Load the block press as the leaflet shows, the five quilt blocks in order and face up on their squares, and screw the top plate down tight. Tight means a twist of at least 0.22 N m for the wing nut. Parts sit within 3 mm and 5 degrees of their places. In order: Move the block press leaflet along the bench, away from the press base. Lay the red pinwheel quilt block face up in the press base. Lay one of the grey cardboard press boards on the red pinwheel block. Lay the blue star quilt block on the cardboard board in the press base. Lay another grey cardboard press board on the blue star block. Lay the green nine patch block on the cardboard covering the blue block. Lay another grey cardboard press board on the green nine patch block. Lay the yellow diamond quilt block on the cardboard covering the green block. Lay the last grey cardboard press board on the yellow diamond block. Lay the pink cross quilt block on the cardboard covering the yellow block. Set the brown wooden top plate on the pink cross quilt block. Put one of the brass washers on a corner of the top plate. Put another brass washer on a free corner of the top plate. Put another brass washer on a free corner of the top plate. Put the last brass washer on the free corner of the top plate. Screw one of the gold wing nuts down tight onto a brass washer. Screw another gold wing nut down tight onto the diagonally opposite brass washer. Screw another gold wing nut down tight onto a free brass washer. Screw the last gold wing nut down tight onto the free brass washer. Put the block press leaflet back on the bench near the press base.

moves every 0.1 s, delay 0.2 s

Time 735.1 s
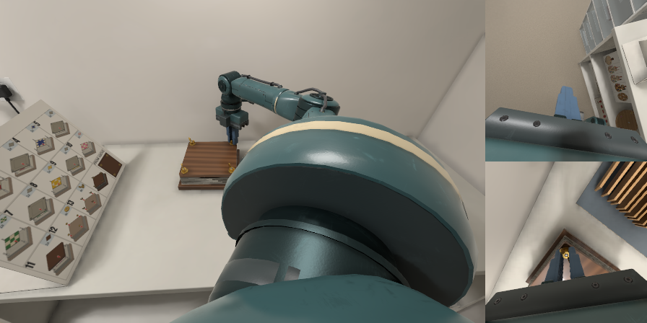C539 R489613411501600500570499429013e536555354 L378582214466593516543500590000e405536130 E436540

R498500500500512500528
hold
R499500500
hold
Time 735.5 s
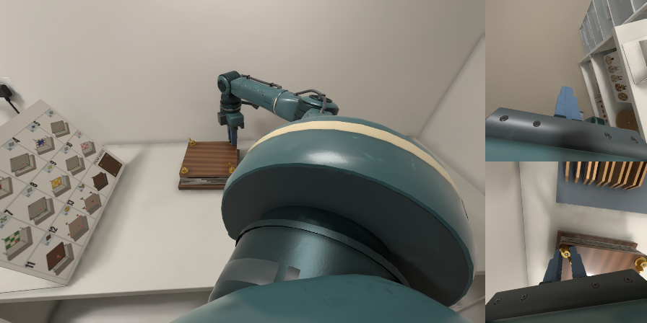C539 R488613410501600499538499408022e536556354 L379582214467593516543500590000e405536130 E436540

hold
hold
R500500500500496500500
R500500500500478500500
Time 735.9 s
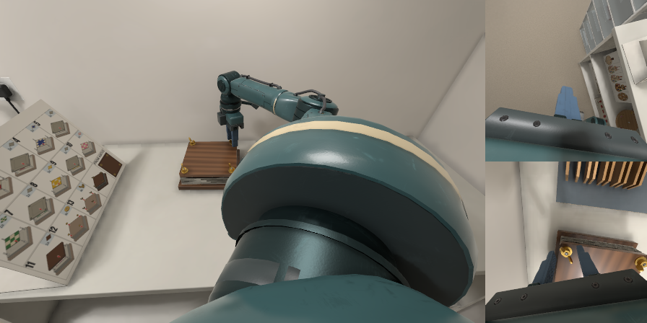C539 R488613410501600499538499408041e536556354 L379582214467593516543500590000e405536130 E436540

R500500500500458500500
R500500500500449500500
R500500499500448500500
R500500499499447500500
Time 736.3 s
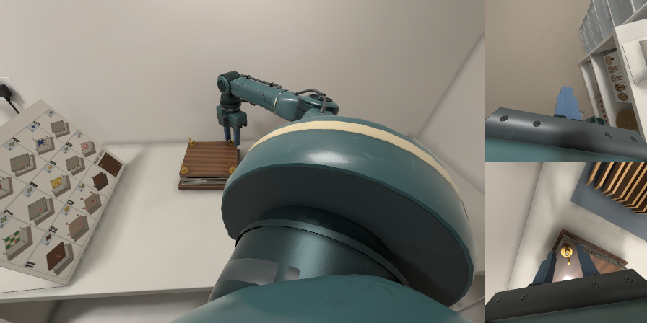C539 R488613411501600500573499431041e536556354 L378582214467593516543500590000e405536130 E436540

R500500500499447500500
R500500501500447500500
R500500500500447500500
R500500500500447500500
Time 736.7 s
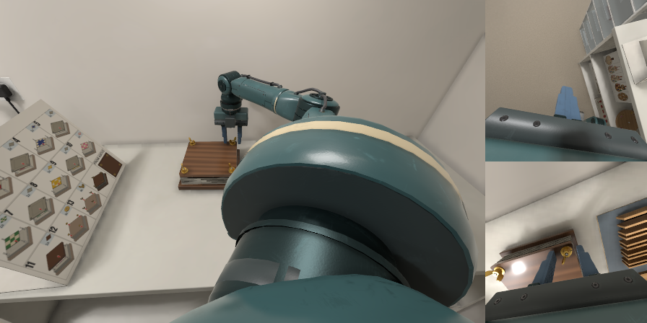C539 R488613412501600500600499502041e536555354 L379582214467593516543500590000e405536130 E436540

R500500500500448500500
R500500500500448500500
R500500500500447500500
R500500500500447500500
